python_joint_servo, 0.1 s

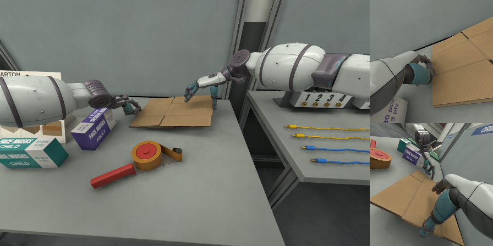R joints -47 144 75 72 142 -50 -62, 896 -81 99, 5 21 -98, 20 96 22, 119, tips 22 -16 151, 30 130 154, 6 130 154. L joints 131 54 -108 94 64 -42 62, 887 272 8, 6 -21 -98, -100 -6 -5, 0, tips 45 -96 118, 39 -137 150, 8 -50 81. Torso joints 281. Base. Head 0 38. Camera 263 0 463, 79 0 -61, 0 -100 0
right.servo_j([-0.816, 2.518, 1.306, 1.256, 2.479, -0.872, -1.090])
right.gripper.move(0.119)
right.move_thumb(0.022, -0.016, 0.151)
right.move_index(0.030, 0.130, 0.154)
right.move_middle(0.006, 0.130, 0.154)
left.servo_j([2.284, 0.944, -1.885, 1.649, 1.116, -0.725, 1.084])
left.gripper.move(0.000)
left.move_thumb(0.045, -0.096, 0.118)
left.move_index(0.039, -0.137, 0.150)
left.move_middle(0.008, -0.050, 0.081)
torso.move(0.281)
base.move(0.000, 0.000, 0.000)
head.move(-0.002, 0.663)

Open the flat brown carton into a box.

right.servo_j([-0.819, 2.523, 1.311, 1.251, 2.484, -0.872, -1.093])
right.gripper.move(0.110)
right.move_thumb(0.021, -0.002, 0.155)
right.move_middle(0.006, 0.130, 0.155)
left.servo_j([2.283, 0.937, -1.888, 1.638, 1.157, -0.709, 1.032])
left.move_thumb(0.045, -0.097, 0.117)
left.move_index(0.046, -0.132, 0.151)
left.move_middle(0.007, -0.050, 0.080)
head.move(0.000, 0.663)
